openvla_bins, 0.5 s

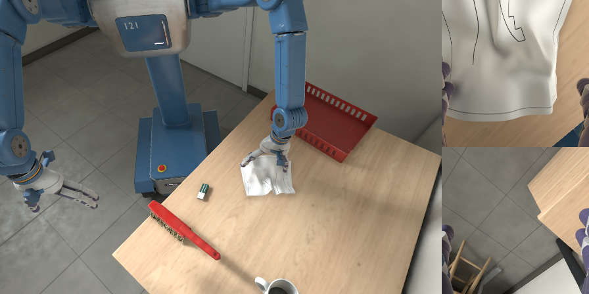R -406 149 650, 2 62 78, 99 -11 6, 126, tips 0 -75 146, 12 74 147, -12 74 147. L 153 64 874, -16 62 77, -99 -7 -14, 126, tips 0 75 145, 12 -74 146, -12 -74 146. Camera 799, -2 -61 -80

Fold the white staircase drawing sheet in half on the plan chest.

128 128 128 128 128 128 255 128 128 128 128 128 128 128 128 128 129 138 141 129 121 132 255 128 128 128 128 128 128 128 128 128
